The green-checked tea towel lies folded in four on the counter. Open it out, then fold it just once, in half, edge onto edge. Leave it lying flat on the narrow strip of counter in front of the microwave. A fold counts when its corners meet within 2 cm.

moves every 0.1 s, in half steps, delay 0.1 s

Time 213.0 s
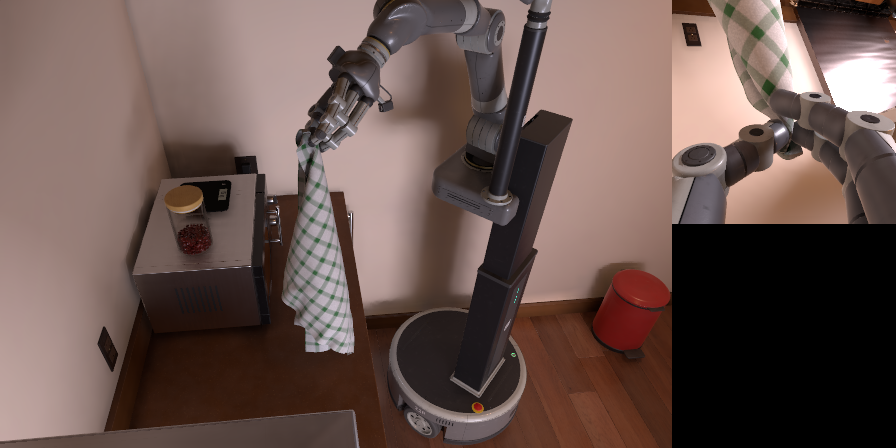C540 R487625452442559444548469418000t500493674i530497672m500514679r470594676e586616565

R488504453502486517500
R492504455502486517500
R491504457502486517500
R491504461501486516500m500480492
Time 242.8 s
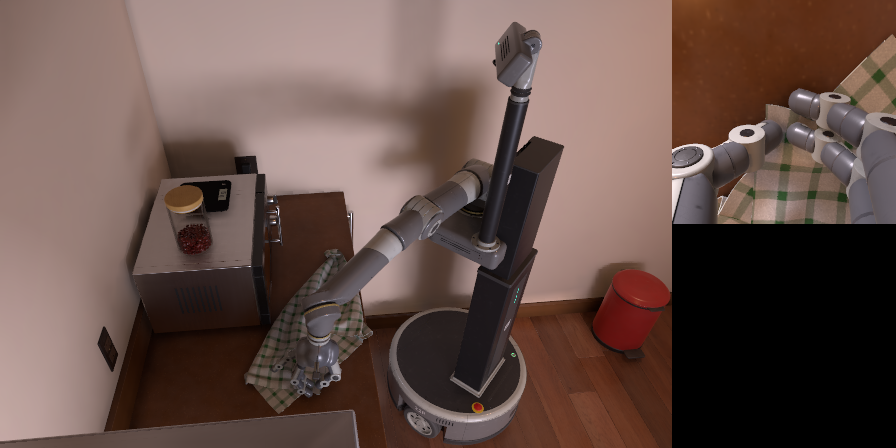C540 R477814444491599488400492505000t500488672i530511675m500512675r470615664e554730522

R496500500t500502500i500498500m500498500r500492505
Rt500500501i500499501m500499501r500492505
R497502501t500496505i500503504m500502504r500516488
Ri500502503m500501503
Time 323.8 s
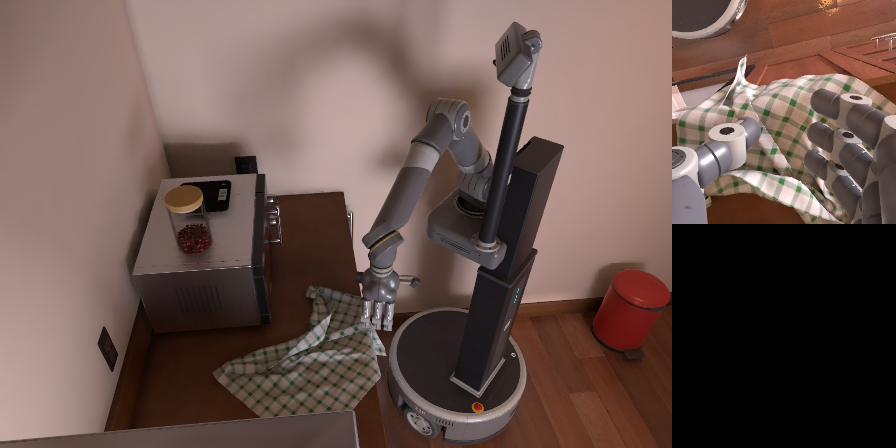C540 R523784478501600500481501402040t500467676i530530678m500531678r470530678e571673555

R451486468499526502500
R456490473499524502500
R464492479499520502500
R468494483499516502500
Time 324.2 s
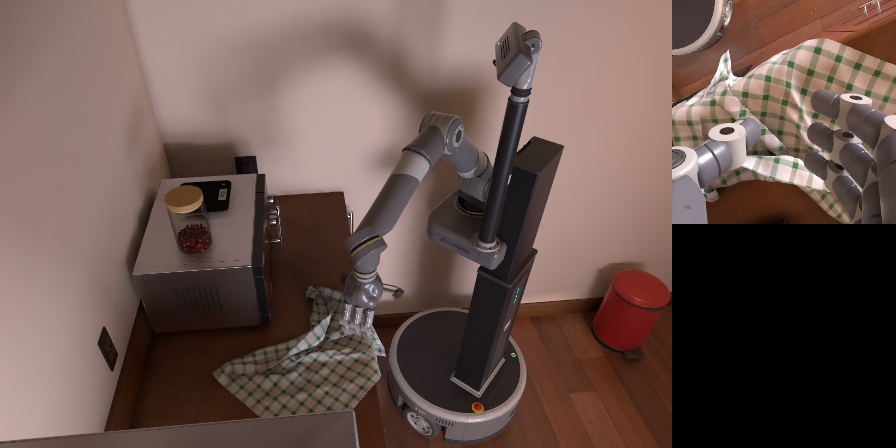C540 R513781471502600500463501407040t500467676i530530678m500531678r470530678e566680549

R479496489500512500500
R488496494500506500500
R493498496499502502500
hold
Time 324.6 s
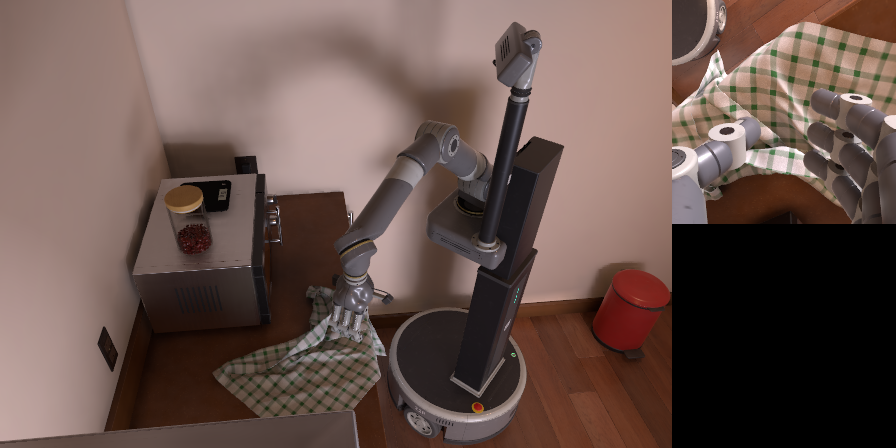C540 R507780468502600500453501412040t500467676i530530678m500531678r470530678e564684546

R502500501
hold
Rt500498500i500502500m500501500r500502500
R500500500498502499500
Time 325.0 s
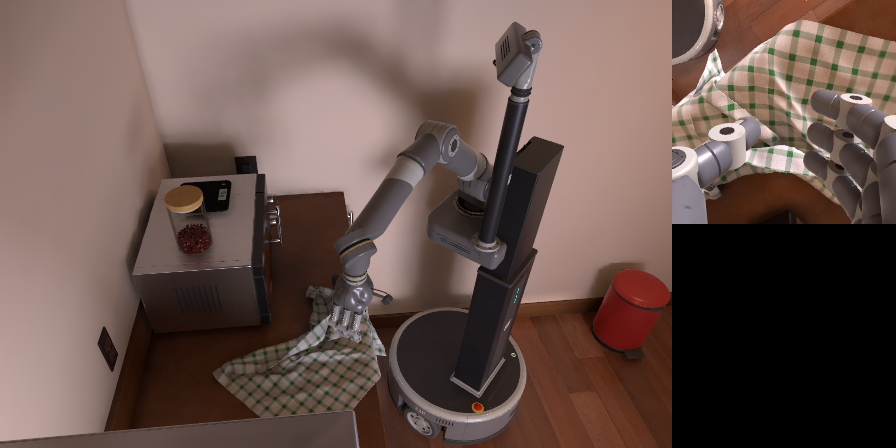C540 R507780468501600500452500412040t500467676i530530678m500531678r470530678e564684546

R498500499497504501500t500497500i500503500m500503500r500503500
R496500500496508503500
R495500497494512503500t500497500i500503500m500503500r500503500
R493502496493514505500
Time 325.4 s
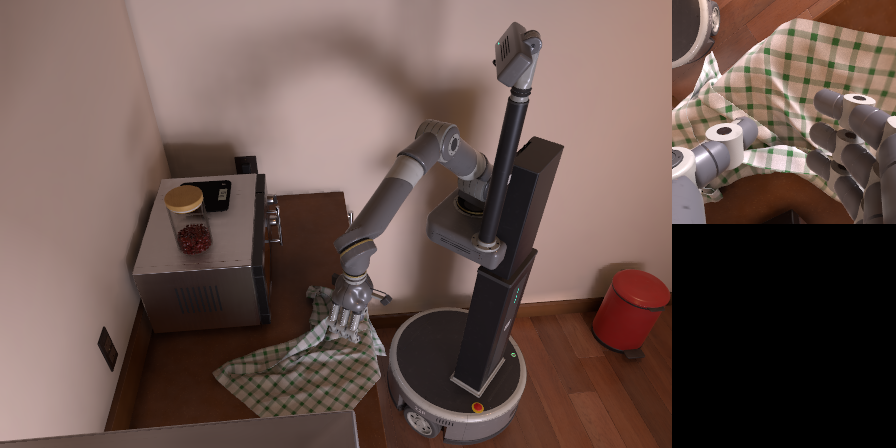C540 R506780467500600498448498414045t500465676i530533678m500533678r470533678e564683546

R493504496493518505500t500497500i500503500m500503500r500503500
R492502494490520506500
R490500493487522507500t500497500i500503500m500503500r500503500
R490502493486524509500
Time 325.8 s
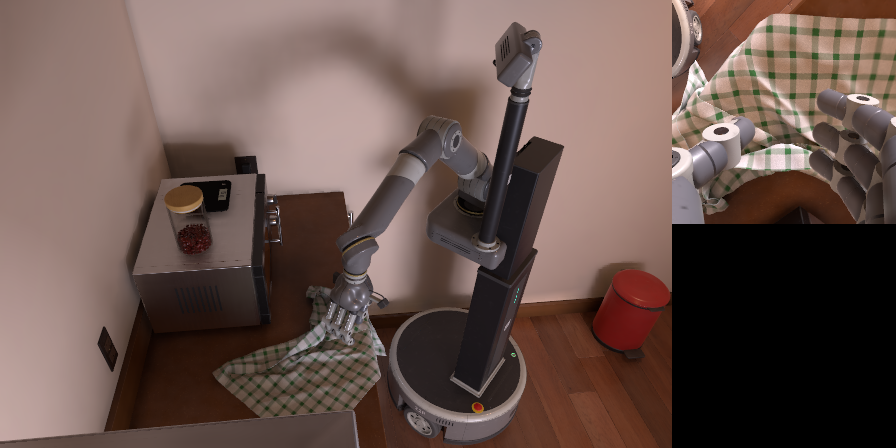C540 R503780466495599491437490423051t500462676i530536678m500536678r470536678e566681548

R490504493486526509500t500496500i500503500m500503500r500503500
R491504491483526507500t500497500
R489502490483528507500t500496500i500503500m500503500r500503500
R488504492481528506500
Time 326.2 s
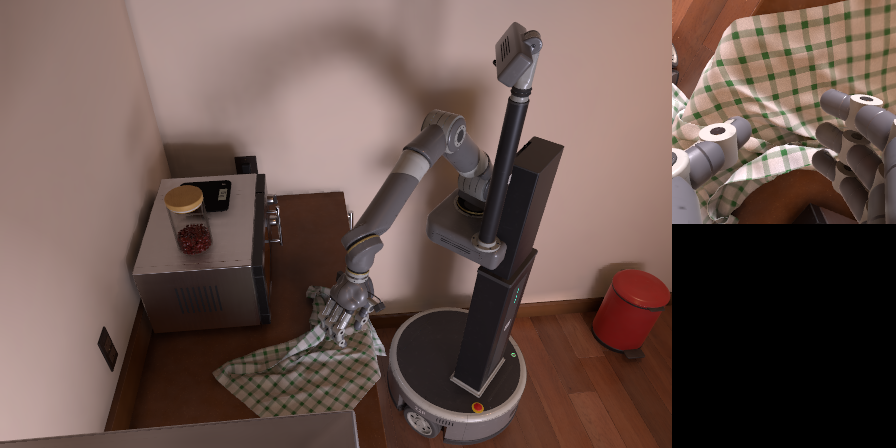C540 R501781464488598483425480437056t500459676i530539678m500538678r470539678e568678550

R490506488479528505500t500497500i500503500m500503500r500503500
R488506489479528505500i500503500m500503500
R486504488479528505500t500497500i500504500m500504500r500504500
R487502486479526505500r500503500
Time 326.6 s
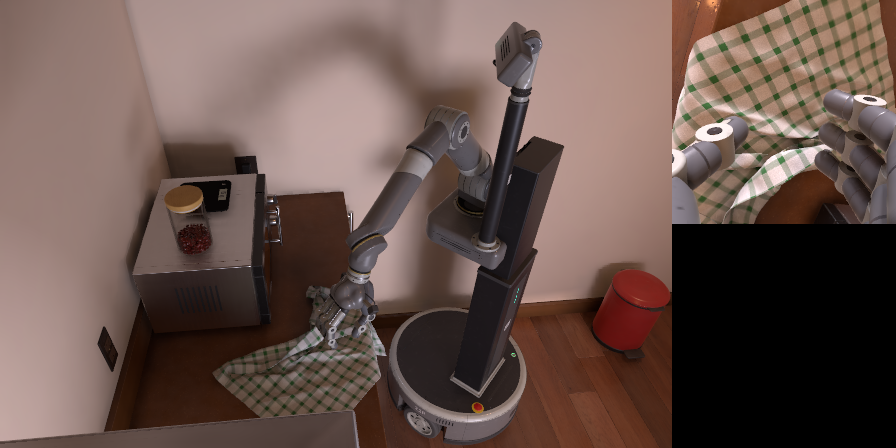C540 R497782461478593472414468461062t500456676i530542678m500542678r470542678e571676551

R489502487480524503500t500496500i500503500m500503500r500504500
R488504489479524502500
R486504488479522502500t500496500i500503500m500504500r500503500
R488506489479522501500i500503500m500503500
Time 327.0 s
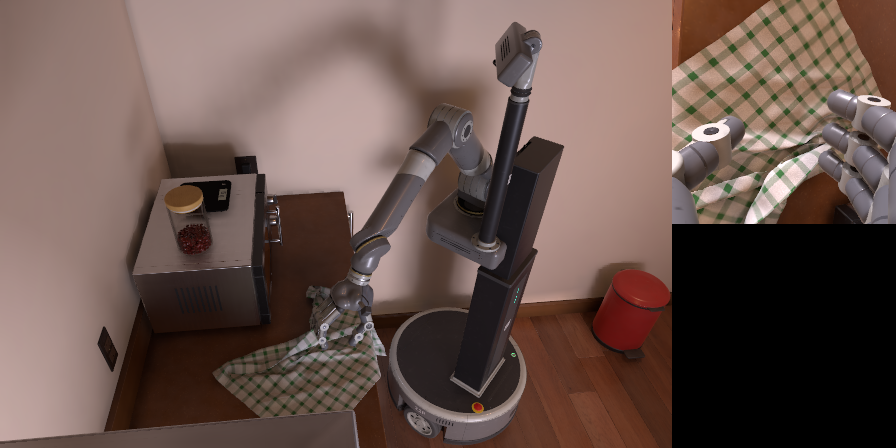C540 R494782458469588463409462484068t500453676i530545678m500545678r470545678e573674551

R489508487479522501500t500496500i500504500m500504500r500503500
R489510486477520501500r500503500
R489510483474520502500t500496500i500504500m500503500r500504500
R487512482475522501500m500503500
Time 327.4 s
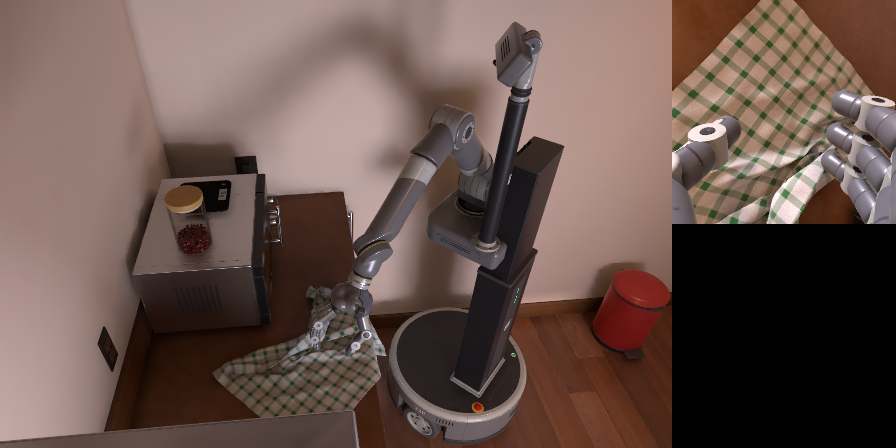C540 R491784455462580454408460506075t500450676i530548678m500548678r470548678e573675550

R488512480473522500500t500496500i500504500m500504500r500504500
R489514478470520501500
R485516481470520501500t500496500i500504500m500504500r500504500
R488518480471520499500t500496500
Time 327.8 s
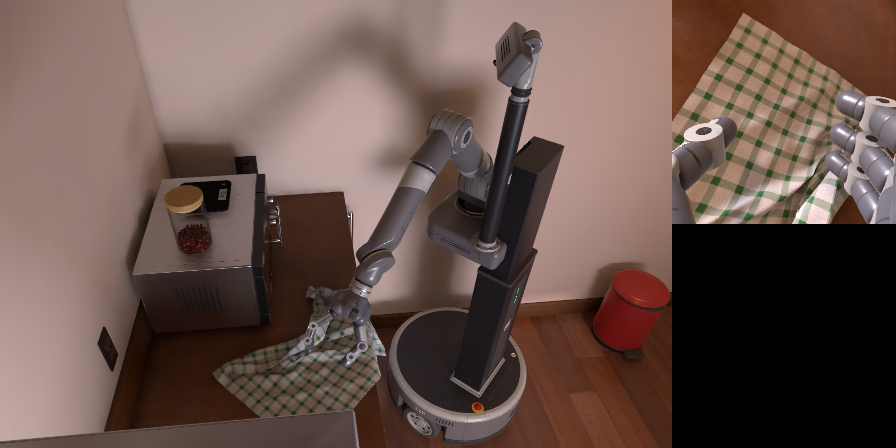C540 R487786451454570445411464529082t500446676i530552678m500552678r470552678e572677548

R488516480472518497500t500496500i500504500m500504500r500504500
R487516482474516498500t500496500
R487516486474514498500t500496500i500504500m500504500r500504500
R491520486476512499500t500496500r500503500
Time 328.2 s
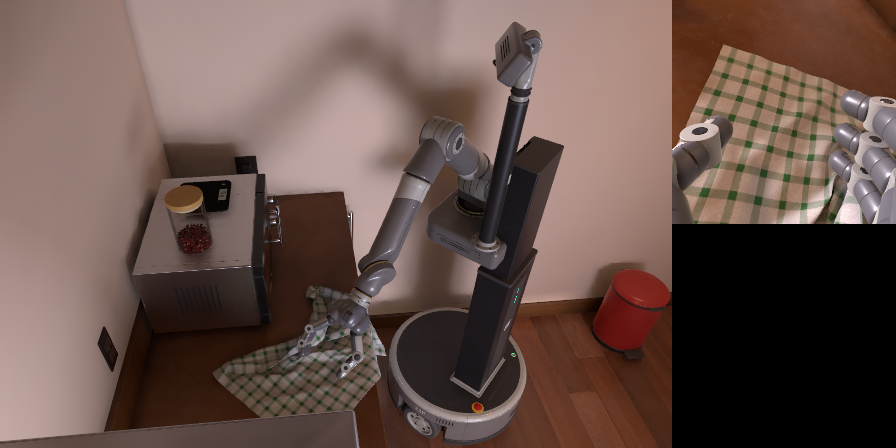C540 R484790447448559439416474547090t500442676i530556678m500556678r470556678e567681546

R493520487478510500500t500496500i500504500m500504500r500504500
R495520488482508500500
R495522493485506499500
R496522495488504498500
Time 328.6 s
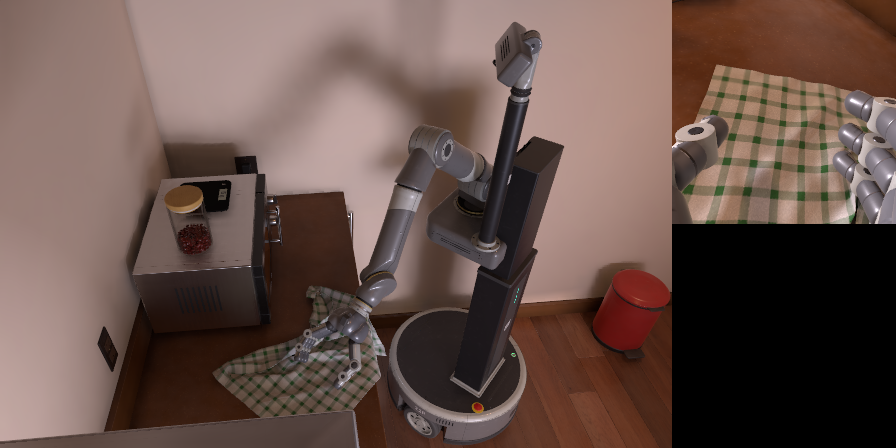C540 R482794444443550435420483557097t500439676i530559678m500559678r470559678e560687546

R496526498489504499500t500499500m500501500r500501500
R496530498489504499500
R499532497492502498500
R496528498494502499500
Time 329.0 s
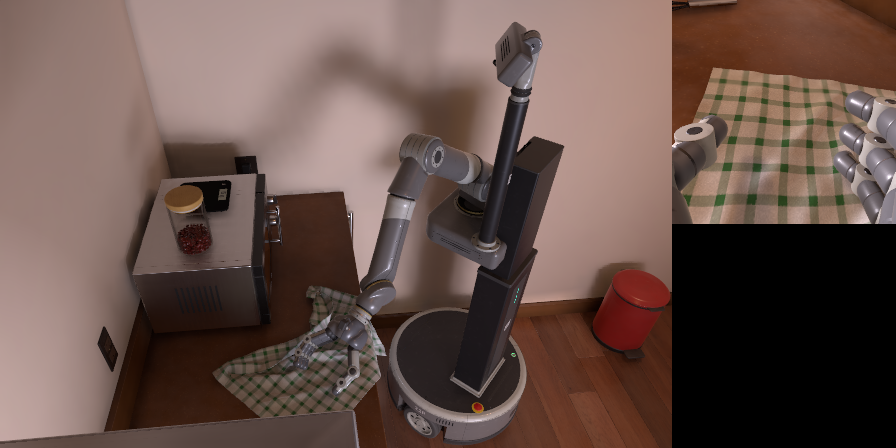C540 R481801444442546433421489561099t500438676i530560678m500560678r470560678e555692545

R499518497
R501510498
hold
hold
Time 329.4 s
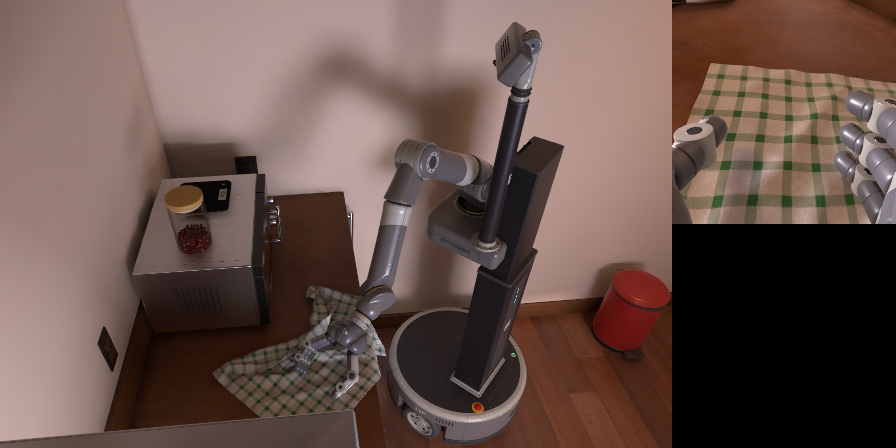C540 R481804443441544432422490561099t500438676i530560678m500560678r470560678e552696545

hold
R501502503
R499506502
R499510502
R499510502
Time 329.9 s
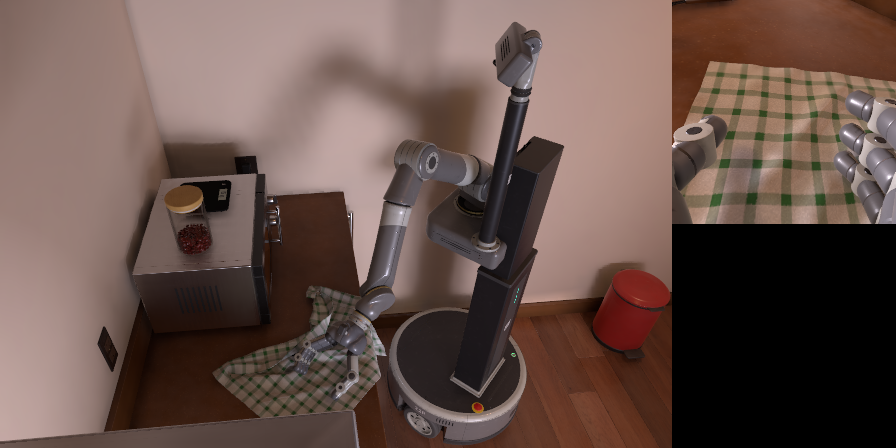C540 R481805444441544432422490561099t500438676i530560678m500560678r470560678e551697544

R501508503
R501506503
R499506502
R498504499
